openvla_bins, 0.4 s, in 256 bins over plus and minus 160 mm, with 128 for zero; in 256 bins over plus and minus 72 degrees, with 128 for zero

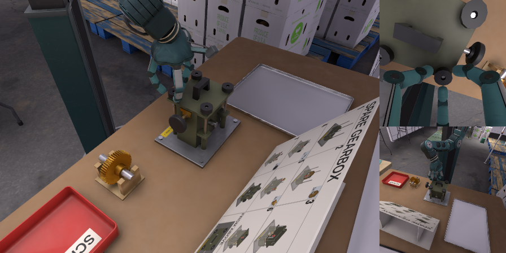R -41 -93 667, -1 71 70, -69 51 -52, 39, tips 0 -27 152, 24 14 152, -24 14 152. Base. Camera 571, 1 -71 -70

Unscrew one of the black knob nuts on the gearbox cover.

129 125 125 128 171 171 67 128 127 129 128 128 128 128 128 128 128 128 128
